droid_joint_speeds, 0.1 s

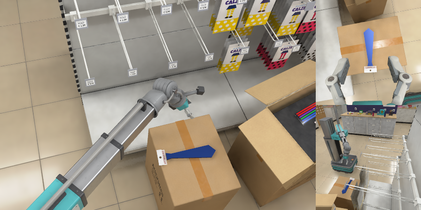R joints 53 158 152 -27 -66 -130, 504 -748 939, -9 -58 -81, -99 14 1, 56. Torso joints 597. Camera -122 -340 2102, 49 -21 -84, -29 -95 7

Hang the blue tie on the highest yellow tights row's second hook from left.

[0.00, 0.000, 0.000, -0.01, 0.01, 0.00, 0.20, -0.100]
